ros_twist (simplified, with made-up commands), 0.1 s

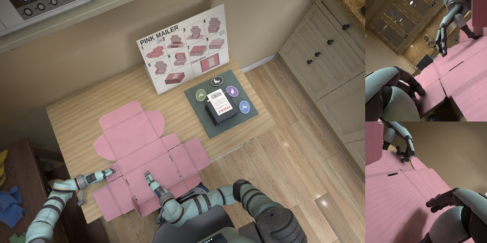R 326 65 894, 39 8 -92, 90 17 40, 81, tips 12 -15 99, 18 89 104, 4 90 105. L 448 220 892, 0 -53 -85, -1 85 -53, 21, tips 13 -16 90, 14 -62 92, 5 -37 62. Base. Camera 262 -54 1940, 24 -12 -96, -45 -89 0

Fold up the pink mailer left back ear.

right_twist: {linear: {x: 0.000, y: 0.000, z: 0.000}, angular: {x: 0.00, y: 0.00, z: 0.00}}
right_gripper: {position: 0.081}
right_thumb: {thumb_x: 0.000, thumb_y: 0.000, thumb_z: 0.000}
right_index: {index_x: 0.000, index_y: 0.000, index_z: 0.000}
right_middle: {middle_x: 0.000, middle_y: 0.000, middle_z: 0.000}
left_twist: {linear: {x: 0.004, y: -0.030, z: 0.001}, angular: {x: 0.00, y: 0.00, z: 0.00}}
left_gripper: {position: 0.021}
left_thumb: {thumb_x: 0.000, thumb_y: 0.000, thumb_z: 0.000}
left_index: {index_x: 0.000, index_y: 0.000, index_z: 0.000}
left_middle: {middle_x: 0.000, middle_y: 0.000, middle_z: 0.000}
cmd_vel: {linear: {x: 0.000, y: 0.000}, angular: {z: 0.00}}
